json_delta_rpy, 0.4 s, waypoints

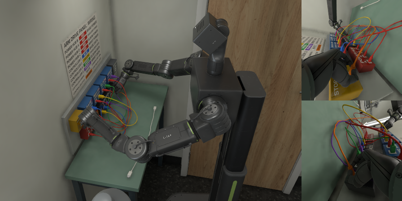R 560 -503 923, 54 -8 -84, 15 99 0, 3, tips 15 28 91, 15 48 92, 6 38 53, -8 36 47, -18 35 43. L 642 -44 1044, 53 -13 -84, 25 97 1, 3, tips 16 -27 91, 16 -48 92, 6 -38 54, -9 -36 47, -18 -35 43. Base. Camera 282 982 1975, 3 -80 -60, -100 -3 0

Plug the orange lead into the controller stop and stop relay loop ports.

{"right": {"position": {"x": 4.1, "y": 0.3, "z": 2.7}, "rotation": {"roll": -1.9, "pitch": -11.9, "yaw": -0.5}, "grip": 0.00, "thumb": {"thumb_x": 0.1, "thumb_y": 6.4, "thumb_z": -3.0}, "index": {"index_x": 1.0, "index_y": -6.5, "index_z": -3.0}, "middle": {"middle_x": 0.0, "middle_y": 0.0, "middle_z": 0.4}, "ring": {"ring_x": -0.2, "ring_y": 0.2, "ring_z": 0.3}, "little": {"little_x": 0.2, "little_y": 0.0, "little_z": -0.1}}, "left": {"position": {"x": 5.0, "y": -0.1, "z": 1.3}, "rotation": {"roll": -2.0, "pitch": -12.0, "yaw": -0.8}, "grip": 0.00, "thumb": {"thumb_x": -0.3, "thumb_y": -8.3, "thumb_z": -3.5}, "index": {"index_x": 1.4, "index_y": 8.4, "index_z": -4.5}, "middle": {"middle_x": 0.0, "middle_y": 0.0, "middle_z": -0.1}, "ring": {"ring_x": -0.1, "ring_y": -0.1, "ring_z": -0.2}, "little": {"little_x": 0.2, "little_y": -0.9, "little_z": -0.4}}}
